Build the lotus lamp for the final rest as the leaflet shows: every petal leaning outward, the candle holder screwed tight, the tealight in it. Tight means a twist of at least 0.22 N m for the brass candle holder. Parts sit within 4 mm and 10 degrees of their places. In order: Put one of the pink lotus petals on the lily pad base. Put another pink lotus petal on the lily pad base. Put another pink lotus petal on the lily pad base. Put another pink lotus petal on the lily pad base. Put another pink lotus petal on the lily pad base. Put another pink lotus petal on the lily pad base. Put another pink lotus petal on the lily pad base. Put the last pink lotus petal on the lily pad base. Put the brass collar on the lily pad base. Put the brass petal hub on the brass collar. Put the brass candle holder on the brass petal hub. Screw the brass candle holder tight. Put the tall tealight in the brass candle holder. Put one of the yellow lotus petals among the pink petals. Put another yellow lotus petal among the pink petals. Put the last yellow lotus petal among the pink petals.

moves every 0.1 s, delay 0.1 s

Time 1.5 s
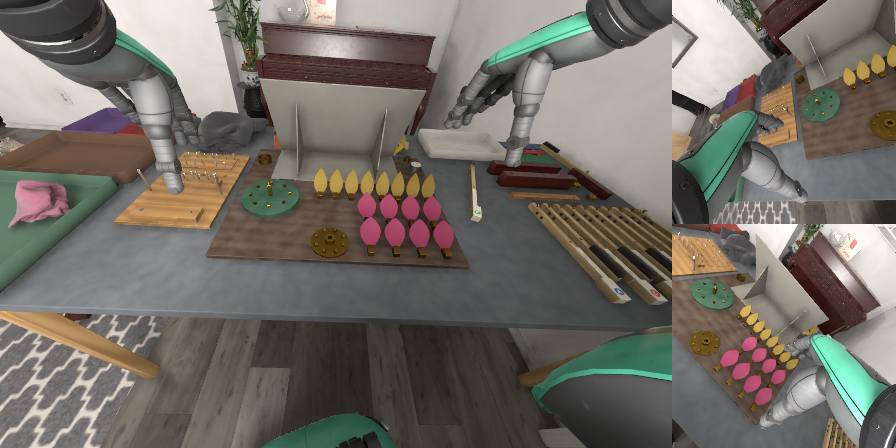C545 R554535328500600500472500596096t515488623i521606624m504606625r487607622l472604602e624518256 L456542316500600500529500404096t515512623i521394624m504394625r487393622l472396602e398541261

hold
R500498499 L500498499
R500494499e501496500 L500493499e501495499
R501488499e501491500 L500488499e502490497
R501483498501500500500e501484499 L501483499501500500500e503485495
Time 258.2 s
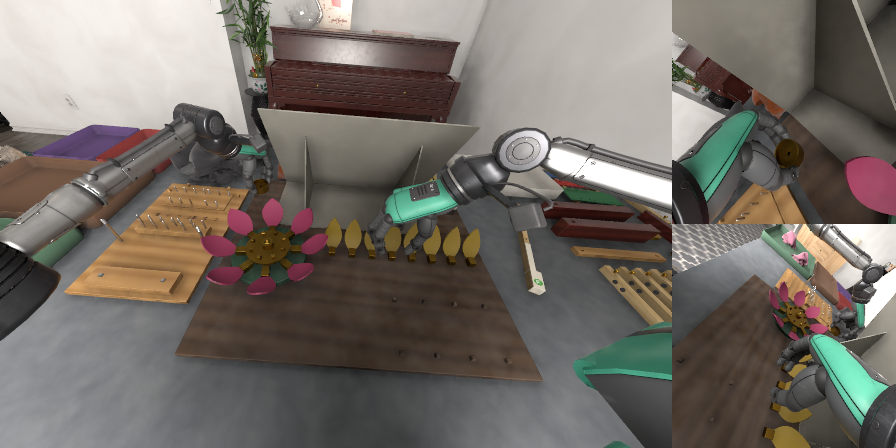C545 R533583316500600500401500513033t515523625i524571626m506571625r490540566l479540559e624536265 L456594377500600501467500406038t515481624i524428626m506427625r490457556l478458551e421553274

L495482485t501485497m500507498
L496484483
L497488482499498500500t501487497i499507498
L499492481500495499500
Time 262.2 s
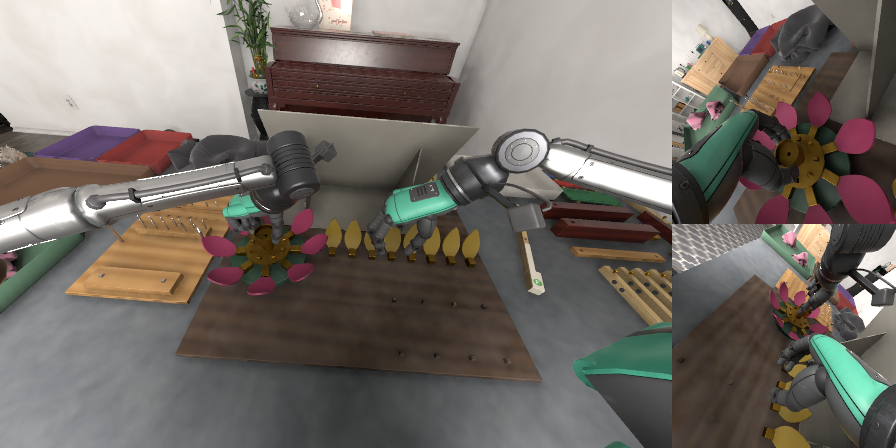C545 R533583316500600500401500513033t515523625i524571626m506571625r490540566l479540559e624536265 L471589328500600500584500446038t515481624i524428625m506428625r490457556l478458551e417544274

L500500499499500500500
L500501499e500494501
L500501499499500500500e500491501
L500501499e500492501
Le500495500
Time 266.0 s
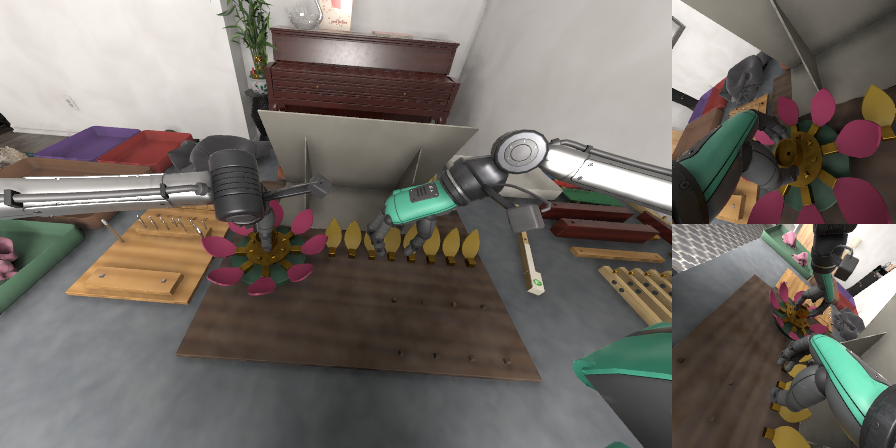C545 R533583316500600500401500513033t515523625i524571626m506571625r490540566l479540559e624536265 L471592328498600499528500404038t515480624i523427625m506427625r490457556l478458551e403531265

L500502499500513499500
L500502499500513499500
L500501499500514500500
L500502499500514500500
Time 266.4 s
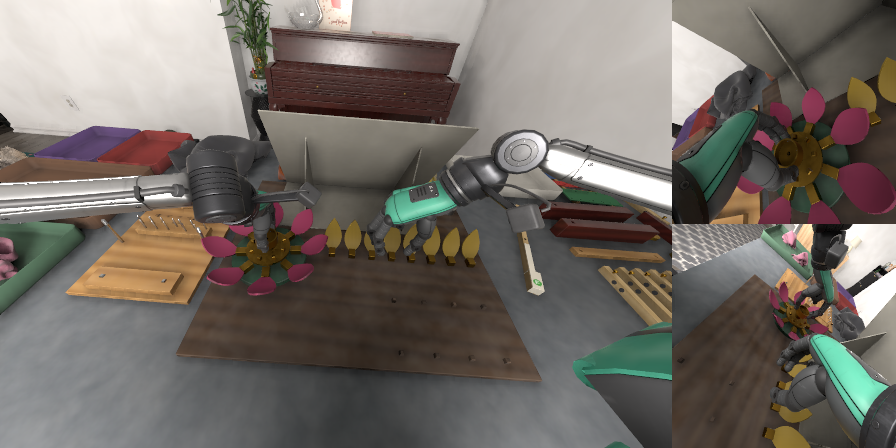C545 R533583316500600500401500513033t515523625i524571626m506571625r490540566l479540559e624536265 L471592328498600500506500400038t515480624i524427625m506427625r490457556l478458551e399532261

L500502499499514500500
L500502498499514500500t501483497i499509499
L501502498500513500500
L501502499500511499500
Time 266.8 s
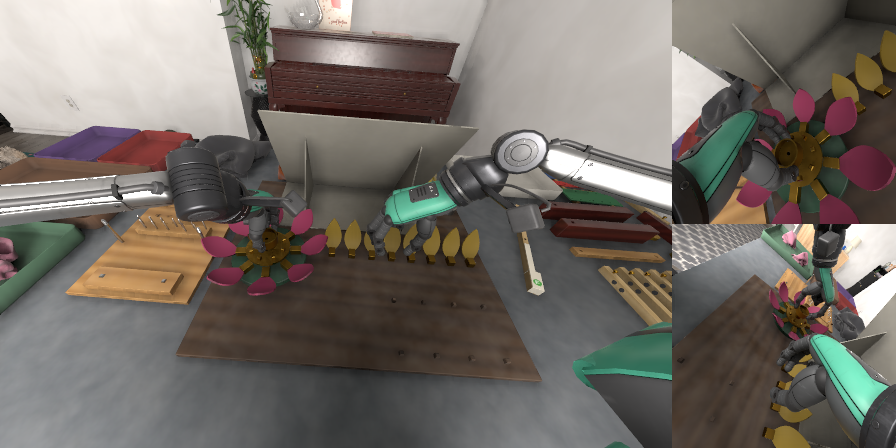C545 R533583316500600500401500513033t515523625i524571626m506571625r490540566l479540559e624536265 L471592328498600500488500401038t515480624i524427625m506427625r490457556l478458551e396533259

L500502499499508499500t501484497i499509498m500509498
Lt501485497i499508498m500508498
L500502499500501500500
Lt501486498
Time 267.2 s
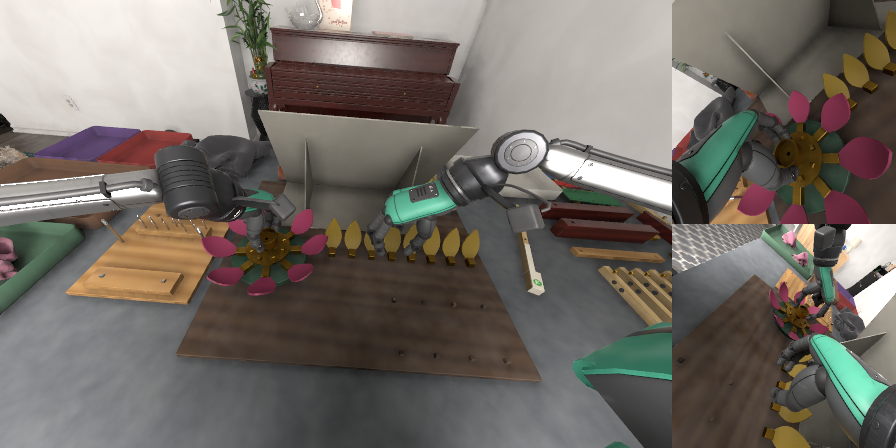C545 R533583316500600500401500513033t515523625i524571626m506571625r490540566l479540559e624536265 L471592328499600500479500402038t515480624i524428625m506427625r490457556l478458551e395533257

Lt501485497
L500502499499501500500
L500502499499504500500
L500502499500508500500t501484497e497498497
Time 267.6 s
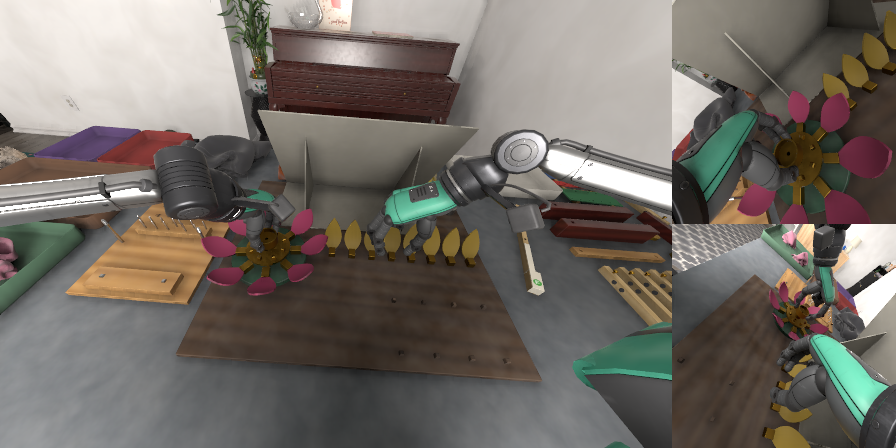C545 R533583316500600500401500513033t515523625i524571626m506571625r490540566l479540559e624536265 L471592328498600501478500403038t515480624i524428625m506427625r490457556l478458551e395533257

L499502498500513500500
L499502498499517500500
L500501499499518500500t501483496i499510498m500510497
L500501499500518500500
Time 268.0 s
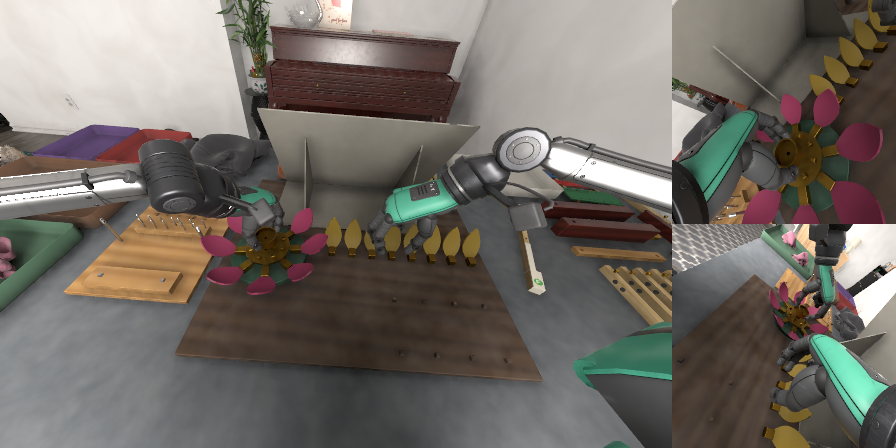C545 R533582316500600500401500513033t515523625i524571626m506571625r490540566l479540559e624536265 L471591328498600501458500409038t515480624i524427625m506427626r490457556l478458551e393532255

L500501499500519500500
L500501499499519500500
L500501499499519500500e499502499
L500501499500519500500e500503500
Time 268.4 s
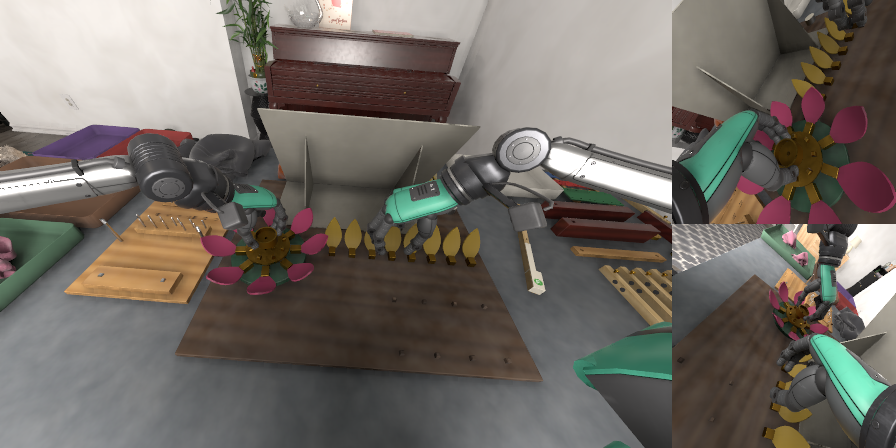C545 R533582316500600500401500513033t515523625i524571626m506571625r490540566l479540559e624536265 L471591328499600501432500426038t515480624i524427625m506427625r490457556l478458551e392534254

L500501499500519500500t502482496e501506501
L500501499499519500500e502508503
L500501499499519500500m500510497e503508504
L500502499500519500500e503509505
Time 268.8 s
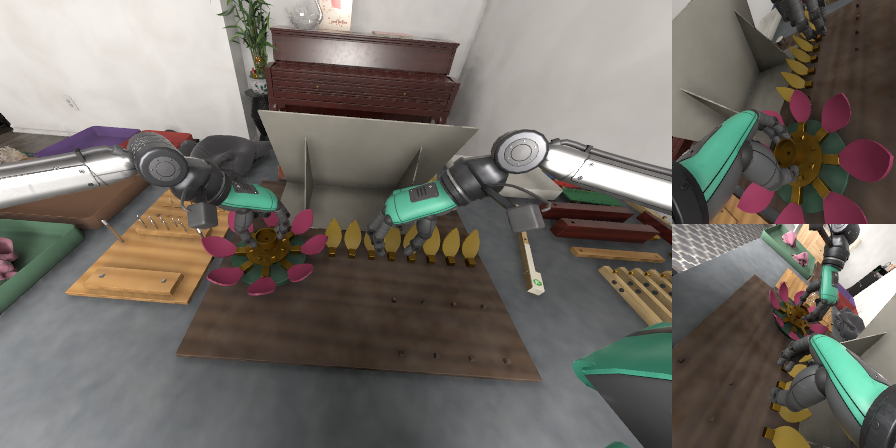C545 R533583316500600500401500513033t515523625i524571626m506571625r490540566l479540559e624536265 L471592328499600501415500448038t515480624i524427625m506427625r490457556l478458551e393537255

L500501498500519500500e504508505
L500501498499519500500e506509507
L500501499499519500500e507507508
L499501498500518500500e508507508
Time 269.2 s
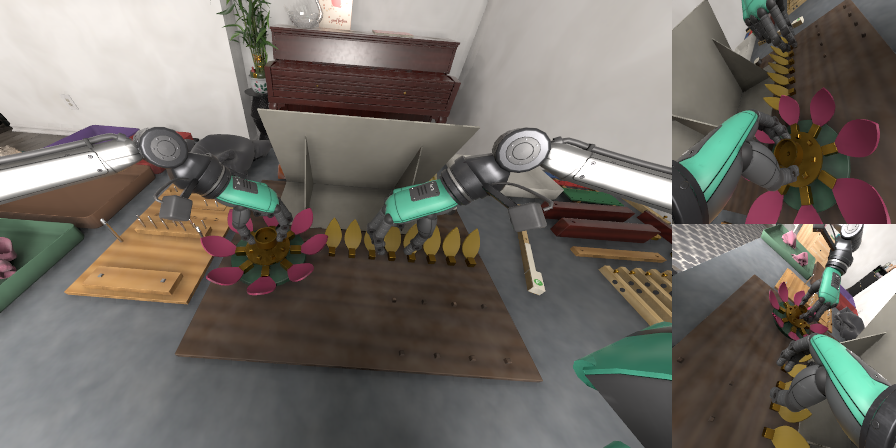C545 R533583316500600500401500513033t515523625i524571626m506571625r490540566l479540559e624536265 L471591328499600502404500470038t516480624i524428625m506427625r490457556l478458551e394539257

L499501498500518500500e509506508
L499501499499519500500e510505510
L500501499499519500500e511505512
L500501499500519500500e512504511
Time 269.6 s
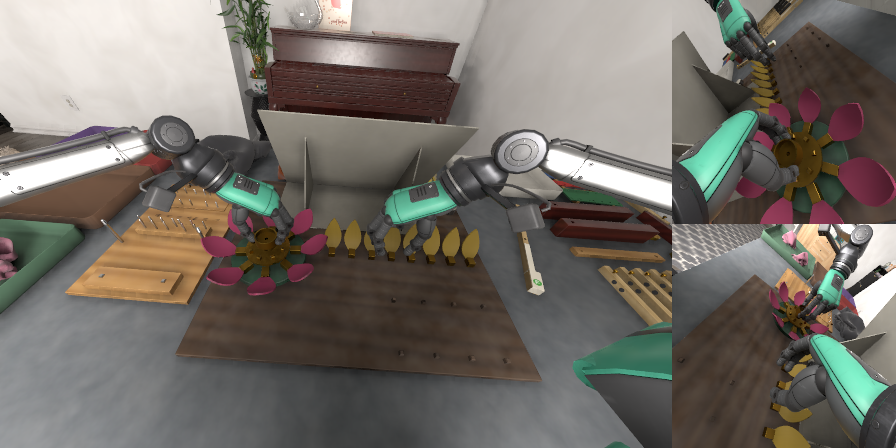C545 R533583316500600500401500513033t515523625i524571626m506571625r490540566l479540559e624536265 L471591328500600502400500497038t515480624i524428625m506427625r490457556l478458551e398541261

L499501499500519501500
L499501498500519501500
L499501499499519500500
L499501499499519500500
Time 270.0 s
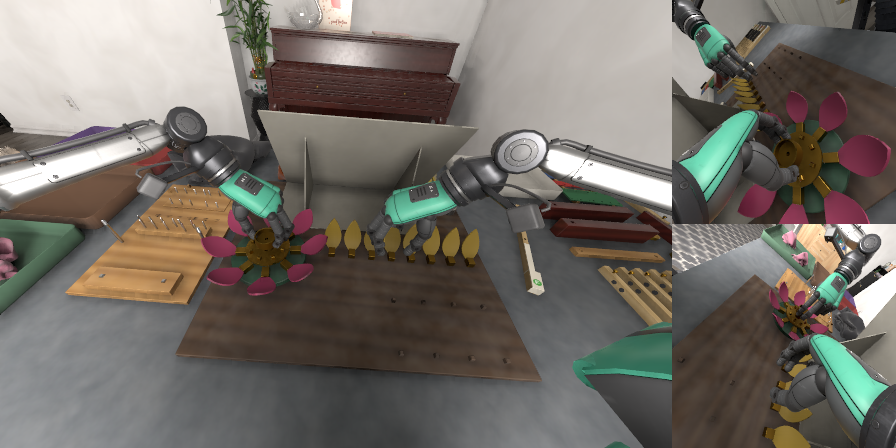C545 R533583316500600500401500513033t515523625i524571626m506571625r490540566l479540559e624536265 L471592328501600502403500525037t515480624i524428625m506427625r490457556l478458551e403543266

L499501499500518501500
L499501499500518501500
L499501499500515501500
L499501499500511500500
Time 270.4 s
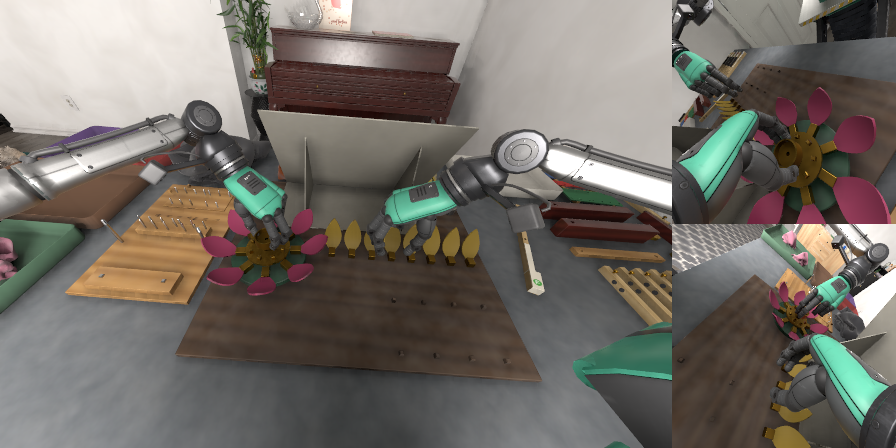C545 R533583316500600500401500513033t515523625i524571626m506571625r490540566l479540559e624536265 L471592328501600502415500552037t515480624i524428625m506427625r490457556l478458551e411544271

hold
hold
L499501499499500501500
hold
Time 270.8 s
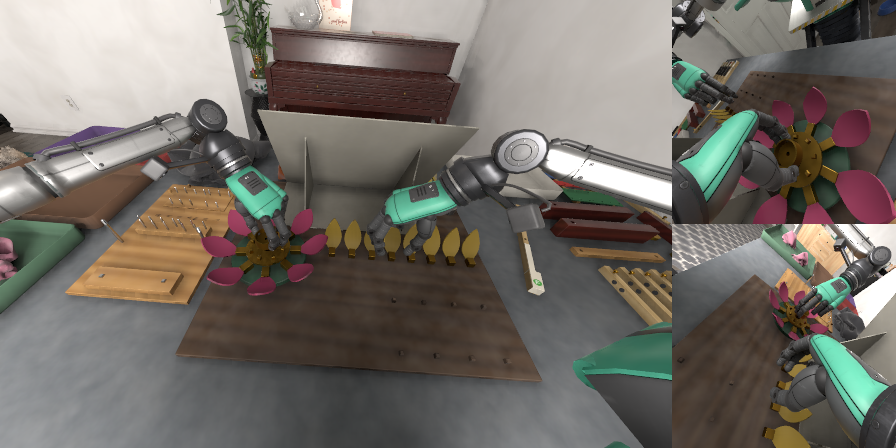C545 R533583316500600500401500513033t515523625i524571626m506571625r490540566l479540559e624536265 L471592328502600502417500556037t515480624i524428625m506427625r490457556l478458551e412544272

hold
Lt501485497i499507499m500508498
Lt500495500i500502500m500503500
Lt500501500i500499500m500499500
Lt500501500i500499500m500499500
Lt500501500i500498500m500498500
L500500500t500502500i500497500m500498500
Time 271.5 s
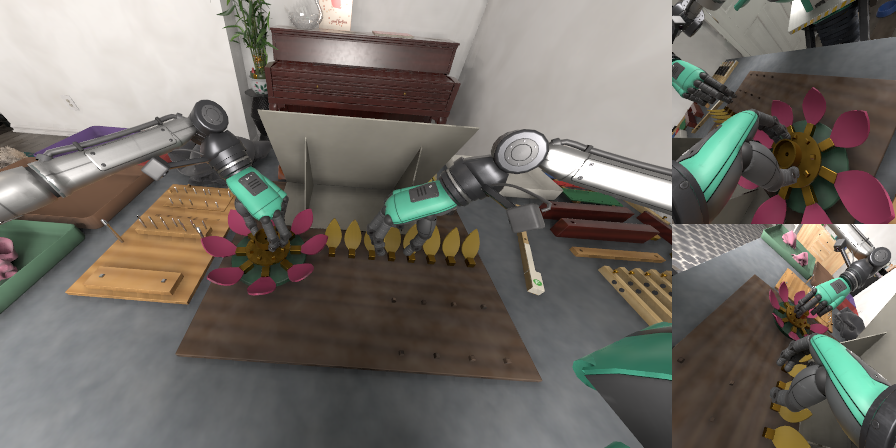C545 R533583316500600500401500513033t515523625i524571626m506571625r490540566l479540559e624536265 L471592327501600501417500556041t515482624i524427625m506425625r490457556l478458551e413544272

Lt500505500i500494500m500494500r500501501l500501501
Lt500506500i500493500m500493500r500503503
Lr500502506l501502505
Li500497500l501501504
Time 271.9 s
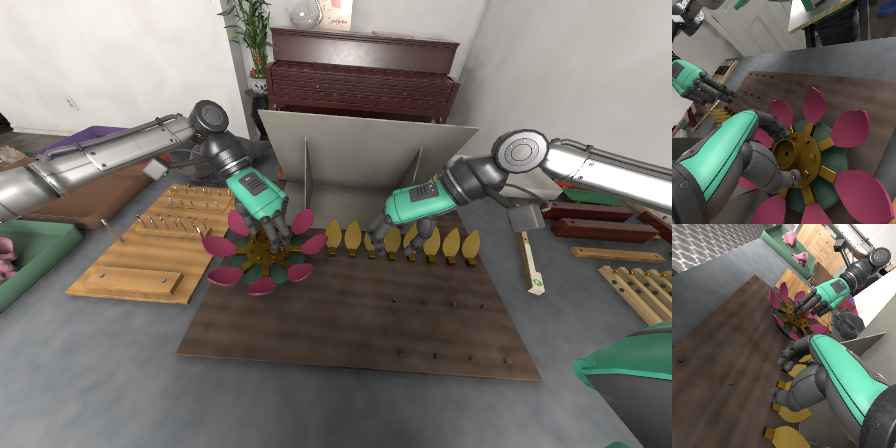C545 R533583316500600500401500513033t515523625i524571626m506571625r490540566l479540559e624536265 L471592327501600501417500556053t515487624i524420625m506419625r490460558l478459552e413544272

Lr500500503
Lr500500502l500501503
Lr500500502
L499498501r500500502l500501503
L499496501499499500500r500500502
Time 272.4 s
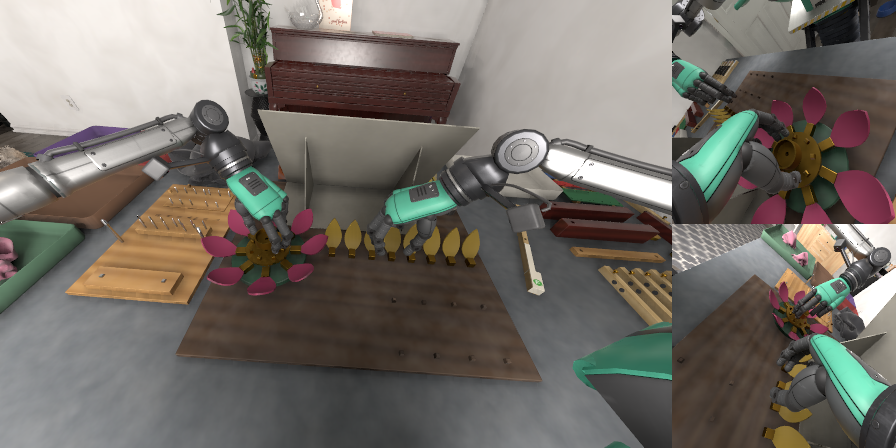C545 R533583316500600500401500513033t515523625i524571626m506571625r490540566l479540559e624536265 L471592327501600501417500556056t515489624i524418625m506418625r490460564l479461558e413544272

L499497501499492500500r500500502e495495498
L500499500500484501500
L500500500500474500500
L500500499500467500500
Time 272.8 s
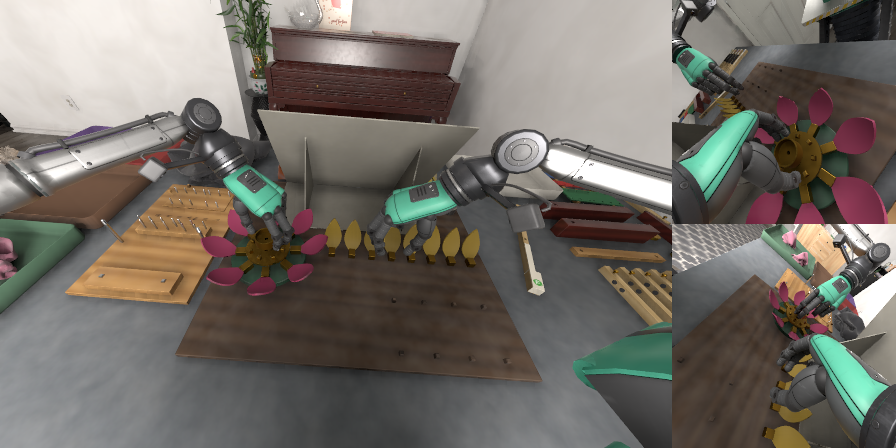C545 R533583316500600500401500513033t515523625i524571626m506571625r490540566l479540559e624536265 L471591328500600500409500541056t515489624i524418625m506418625r490460566l479461559e410543270

L499499499500463500500e471496478
L500499499500462499500e473492477
L500500500501462499500e477491478
L500499500501463500500e481488481
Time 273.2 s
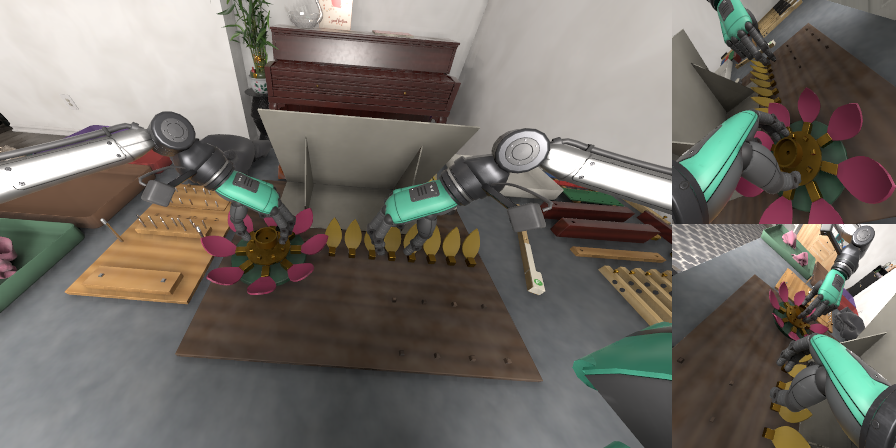C545 R533583316500600500401500513033t515523625i524571626m506571625r490540566l479540559e624536265 L471591328500600500401500487056t515489624i524418625m506418625r490460566l479461559e399542262

L500500499500463500500e485486484
L501500500500463499500e490483487
L501499500501463499500
L500500499500462500500
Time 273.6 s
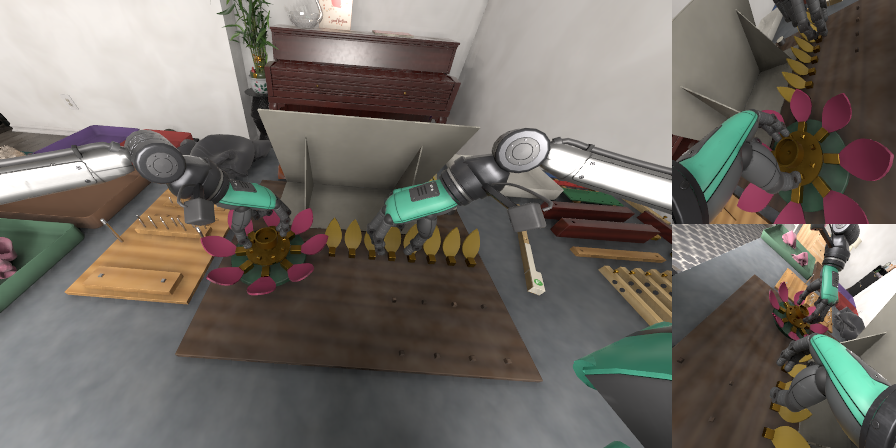C545 R533583316500600500401500513033t515523625i524571626m506571625r490540566l479540559e624536265 L471592328500600501427500431056t515489624i524418625m506418625r490460566l479461559e392534254

L500500499500462500500
L500499501500462500500
L500500501500462500500
L501500500500462500500e514495516
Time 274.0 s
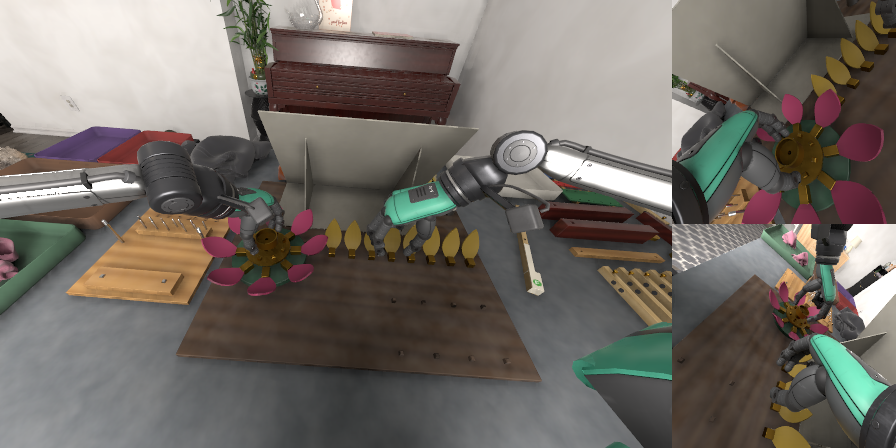C545 R533583316500600500401500513033t515523625i524571626m506571625r490540566l479540559e624536265 L471592328500600500469500405056t515489624i524418625m506418625r490460566l479461559e393531255

L501499500500462500500e519494519
L500500500500462501500e523495522
L500499500500462501500e526496523
L500502499499462501500e528501523
